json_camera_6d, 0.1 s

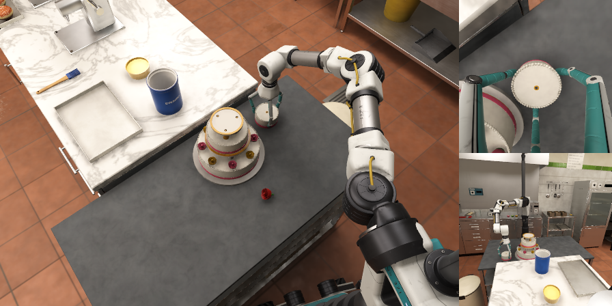R 158 -164 1519, 3 51 86, 93 30 -22, 94, tips 0 -52 199, 48 28 199, -46 27 199. Base. Camera 1258, -3 -51 -86
{"arm": {"position": [0.158, -0.164, 1.519], "rotation": [0.372, -0.805, 0.463, 0.928, 0.304, -0.216], "gripper": 0.094, "thumb": [0.000, -0.052, 0.199], "index": [0.048, 0.028, 0.199], "middle": [-0.046, 0.027, 0.199]}, "base": [0.000, 0.000, 0.000]}

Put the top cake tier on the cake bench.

{"arm": {"position": [0.158, -0.165, 1.518], "rotation": [0.372, -0.806, 0.461, 0.927, 0.305, -0.217], "gripper": 0.093, "thumb": [0.000, -0.053, 0.199], "index": [0.048, 0.027, 0.199], "middle": [-0.047, 0.027, 0.200]}, "base": [0.000, 0.000, 0.000]}
